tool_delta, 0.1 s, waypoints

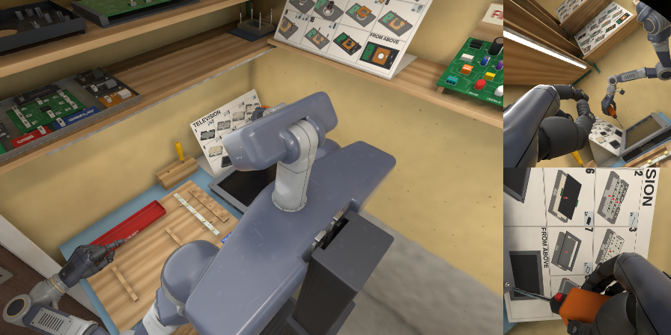R 52 810 1083, 26 71 65, -95 8 30, 36, tips 17 21 124, 20 72 125, 5 71 125, -13 70 121, -28 68 109. L -422 783 388, 57 54 62, -37 84 -40, 0, tips 33 -78 95, 28 -109 122, 5 -40 64, -10 -37 59, -22 -38 55. Base. Camera 1828, 0 72 69, 100 1 0

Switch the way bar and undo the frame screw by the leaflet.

R497505498500500500486t497537486i500478493m500490496r501496499l500499500 L500500500500500499500t500501501i500500499m500500502r500500501l500500501 B501500500
